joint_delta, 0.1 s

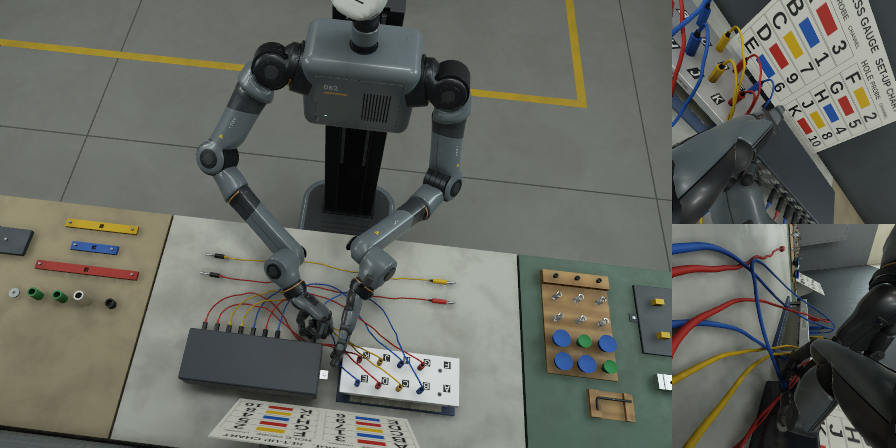R joints 32 37 -59 88 10 -14 -14, 657 -38 38, 76 1 -65, 12 98 16, 0, tips 13 34 107, 25 56 110, 6 45 63, -14 43 56. L joints 19 13 -33 96 14 -39 122, 657 -33 158, 36 -92 -12, -76 -37 54, 29, tips 58 -103 74, 33 -143 96, 6 -153 101, -22 -144 98. Torso joints 730. Base. Camera 965 23 1394, -44 -3 -90, -12 99 3

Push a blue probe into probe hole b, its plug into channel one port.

R500501499503500500500500t508523487i498478483m500500500r500500501 L491495498481498523493499i500500500m500501500r500500500 B500500500
